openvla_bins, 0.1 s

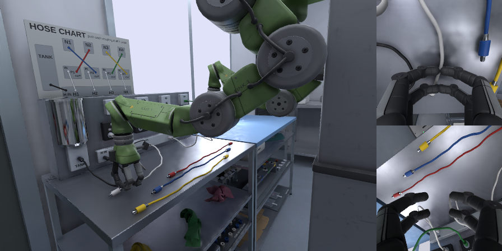R 100 -5 923, -11 95 31, -93 1 -37, 36, tips 18 -26 131, 18 26 131, -18 26 131, -18 -26 131. L -195 202 614, 4 99 16, 73 8 -68, 0, tips 19 9 130, 18 -7 130, -18 -6 128, -18 5 128. Base. Camera 1163, -5 -98 -18

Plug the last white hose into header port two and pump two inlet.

128 128 128 128 128 128 73 128 128 128 128 128 128 128 128 128 128 128 128 128 129 128 128 128 128 1 128 128 128 128 128 128 128 128 128 128 128 128 128 128 128
